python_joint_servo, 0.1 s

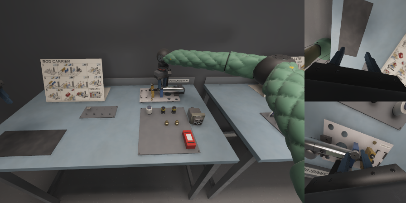R joints 95 28 -98 84 -85 85 -159, 883 -68 103, 0 0 -100, -58 82 0, 33. L joints 77 96 -65 117 97 -100 -65, 527 638 215, 0 0 -100, 100 6 0, 62. Torso joints 624. Base. Head 0 38. Camera 148 5 539, 79 0 -62, 0 -100 0
right.servo_j([1.660, 0.488, -1.705, 1.471, -1.483, 1.479, -2.780])
right.gripper.move(0.033)
left.servo_j([1.339, 1.682, -1.129, 2.049, 1.690, -1.738, -1.130])
left.gripper.move(0.062)
torso.move(0.624)
base.move(0.000, 0.000, 0.000)
head.move(-0.003, 0.658)

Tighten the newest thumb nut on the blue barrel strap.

right.servo_j([1.659, 0.489, -1.704, 1.475, -1.491, 1.476, -2.842])
